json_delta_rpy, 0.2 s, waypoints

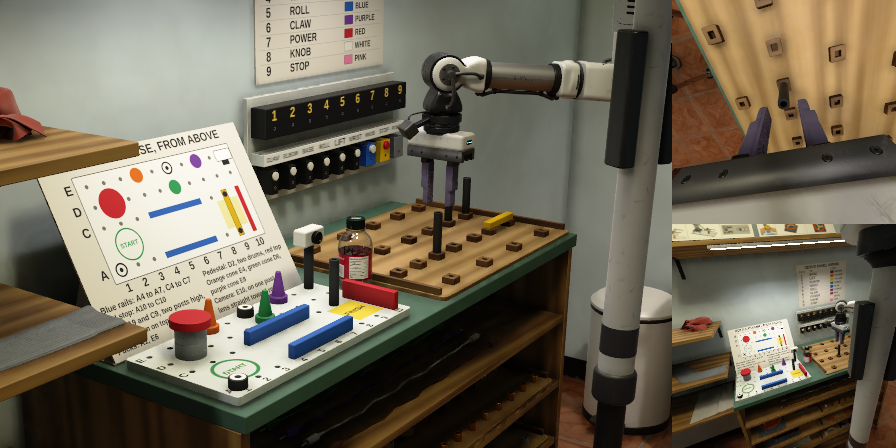R 644 94 122, -1 1 -100, 90 43 0, 34. Base. Camera -830 1109 568, 85 -46 -27, -48 -88 1

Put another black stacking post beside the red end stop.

{"arm": {"position": {"x": 0.0, "y": 0.0, "z": -9.0}}}
